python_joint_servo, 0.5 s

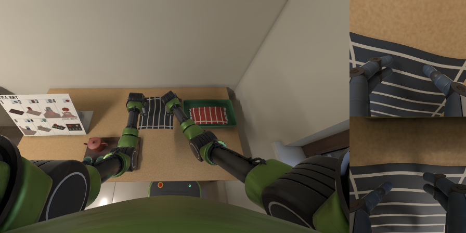R joints -29 29 54 -19 -48 -149, 630 53 794, -2 0 -100, -99 -11 2, 54, tips 0 -36 146, 12 35 147, -12 35 146. L joints 1 15 75 -6 -52 -170, 623 243 794, -2 -1 -100, 99 16 -3, 54, tips 0 36 145, 12 -35 147, -12 -35 147. Torso joints 667. Base. Camera 100 3 1655, 48 1 -88, 2 -100 0
right.servo_j([-0.503, 0.504, 0.946, -0.325, -0.833, -2.609])
right.gripper.move(0.054)
right.move_thumb(0.000, -0.036, 0.146)
right.move_index(0.012, 0.035, 0.147)
right.move_middle(-0.012, 0.035, 0.146)
left.servo_j([0.024, 0.263, 1.312, -0.107, -0.906, -2.964])
left.gripper.move(0.054)
left.move_thumb(0.000, 0.036, 0.145)
left.move_index(0.012, -0.035, 0.147)
left.move_middle(-0.012, -0.035, 0.147)
torso.move(0.667)
base.move(0.000, 0.000, 0.000)

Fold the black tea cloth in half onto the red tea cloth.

right.servo_j([-0.504, 0.506, 0.935, -0.329, -0.822, -2.603])
right.gripper.move(0.055)
right.move_thumb(0.000, -0.036, 0.145)
right.move_middle(-0.012, 0.036, 0.146)
left.servo_j([0.023, 0.262, 1.306, -0.109, -0.900, -2.962])
left.gripper.move(0.055)
left.move_thumb(0.000, 0.037, 0.146)
